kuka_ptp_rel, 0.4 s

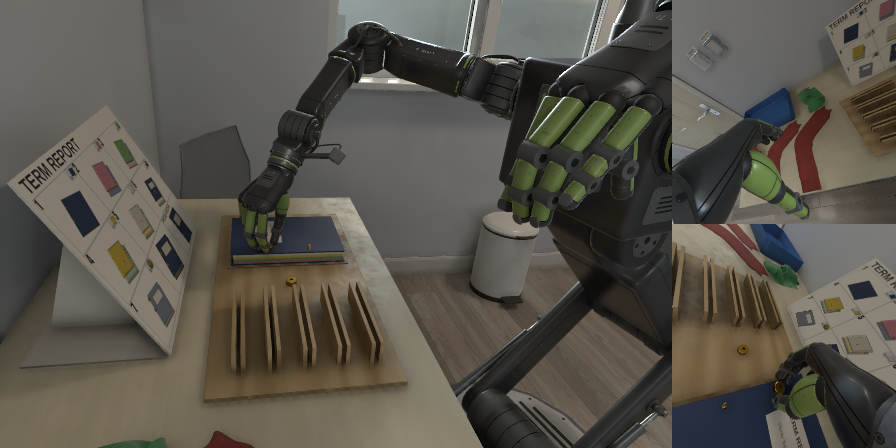R joints 108 48 -132 96 -88 24 -169, 547 -223 52, 2 0 -100, 82 58 1, 18, tips 15 31 125, 24 64 125, 6 63 125, -10 40 66, -22 39 60. L joints 88 60 -42 112 77 -108 42, 443 297 342, 0 0 -100, -100 0 0, 96, tips 15 12 123, 21 -106 124, 4 -106 125, -13 -107 122, -28 -104 102. Torso joints 329. Base. Camera 760 540 466, -38 -82 -43, -92 39 6

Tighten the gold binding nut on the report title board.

R: PTP_REL {A1 0.24, A2 -0.35, A3 -0.19, A4 0.94, A5 -6.38, A6 1.17, A7 9.70}
R: GRIP(0.0)
R: SET_thumb({thumb_x 0.0, thumb_y 2.0, thumb_z -0.7})
R: SET_index({index_x 0.1, index_y -4.5, index_z 0.1})
R: SET_middle({middle_x 0.0, middle_y -0.5, middle_z 0.1})
L: PTP_REL {A1 -0.06, A2 0.01, A3 -0.02, A4 0.04, A5 -0.03, A6 0.05, A7 0.02}
